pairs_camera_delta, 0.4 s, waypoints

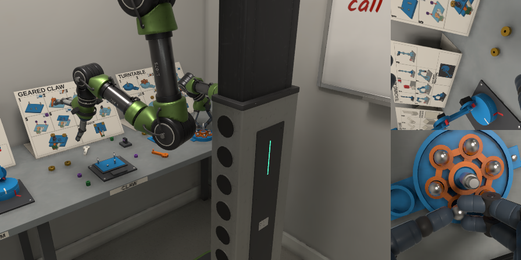R 37 -9 1695, 4 98 18, -91 11 -41, 5, tips 0 -11 129, 12 10 131, -12 12 131. L -460 -37 1265, -68 33 66, 47 88 3, 126, tips 0 75 145, 12 -74 147, -12 -74 147. Base. Camera 692, -1 -92 -39

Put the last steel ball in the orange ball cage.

R: position x=-1 y=+6 z=+1 grip=-5 thumb thumb_x=+0 thumb_y=+3 thumb_z=-1 index index_x=+0 index_y=-1 index_z=+0 middle middle_x=+0 middle_y=-4 middle_z=-2 | base forward=+0 left=+0 turn_left=+0.0
